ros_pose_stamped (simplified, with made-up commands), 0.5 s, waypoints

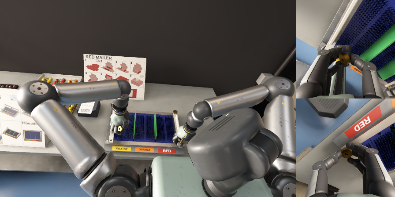R 390 -63 45, 9 -1 -100, 55 84 4, 23, tips 0 -18 145, 23 11 144, 0 22 147, -23 11 144. L 441 273 70, -1 0 -100, 53 -85 -1, 8, tips 0 11 144, 23 4 138, 0 -15 146, -23 4 138. Base. Camera -83 214 806, 73 -9 -68, -2 -99 11
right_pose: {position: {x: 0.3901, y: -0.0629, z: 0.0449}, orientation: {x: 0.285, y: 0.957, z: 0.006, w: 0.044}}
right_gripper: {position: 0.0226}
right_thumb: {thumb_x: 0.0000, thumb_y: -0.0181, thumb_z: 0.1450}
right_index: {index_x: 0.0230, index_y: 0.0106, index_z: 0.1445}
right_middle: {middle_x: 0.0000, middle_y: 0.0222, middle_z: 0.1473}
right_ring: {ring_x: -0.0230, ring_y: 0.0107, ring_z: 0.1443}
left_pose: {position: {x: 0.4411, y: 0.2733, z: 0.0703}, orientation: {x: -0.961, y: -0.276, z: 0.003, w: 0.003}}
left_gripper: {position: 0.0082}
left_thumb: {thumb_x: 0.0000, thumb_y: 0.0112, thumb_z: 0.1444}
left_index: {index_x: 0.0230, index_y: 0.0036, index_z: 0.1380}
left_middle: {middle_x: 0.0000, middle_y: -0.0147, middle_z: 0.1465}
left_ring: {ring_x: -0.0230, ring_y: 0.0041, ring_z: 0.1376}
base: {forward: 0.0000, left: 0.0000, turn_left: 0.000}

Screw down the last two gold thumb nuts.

right_pose: {position: {x: 0.3905, y: -0.0615, z: 0.0449}, orientation: {x: 0.283, y: 0.958, z: 0.008, w: 0.045}}
right_gripper: {position: 0.0076}
right_thumb: {thumb_x: 0.0000, thumb_y: -0.0101, thumb_z: 0.1421}
right_index: {index_x: 0.0230, index_y: 0.0116, index_z: 0.1454}
right_middle: {middle_x: 0.0000, middle_y: 0.0102, middle_z: 0.1434}
right_ring: {ring_x: -0.0230, ring_y: 0.0117, ring_z: 0.1453}
left_pose: {position: {x: 0.4560, y: 0.2715, z: 0.0704}, orientation: {x: -0.875, y: -0.484, z: 0.001, w: 0.003}}
left_gripper: {position: 0.0080}
left_thumb: {thumb_x: 0.0000, thumb_y: 0.0109, thumb_z: 0.1438}
left_index: {index_x: 0.0230, index_y: 0.0037, index_z: 0.1381}
left_middle: {middle_x: 0.0000, middle_y: -0.0140, middle_z: 0.1468}
left_ring: {ring_x: -0.0230, ring_y: 0.0040, ring_z: 0.1376}
base: {forward: 0.0001, left: -0.0002, turn_left: 0.000}
